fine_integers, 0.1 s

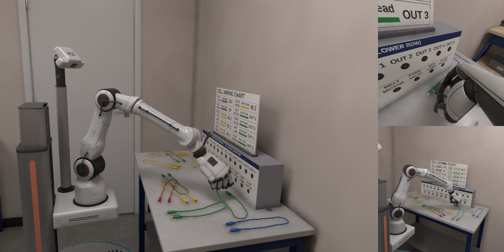R 628 -320 44, 32 28 -91, 44 -89 -13, 0, tips 26 53 155, 27 78 157, 9 64 89, -15 61 79, -31 59 72. Base. Camera 25 -1375 573, 37 91 -20, 93 -37 4
62834,-32019,4393,-28090,-6091,-5547,0,2558,5323,15460,2695,7785,15673,920,6386,8850,-1465,6105,7878,-3129,5941,7178,0,0,0

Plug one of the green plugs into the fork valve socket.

62890,-31730,4714,-28460,-5016,-5624,44,2955,7425,14257,2972,5907,14547,917,6442,8787,-1498,6140,7817,-3055,5920,7223,9,-9,0
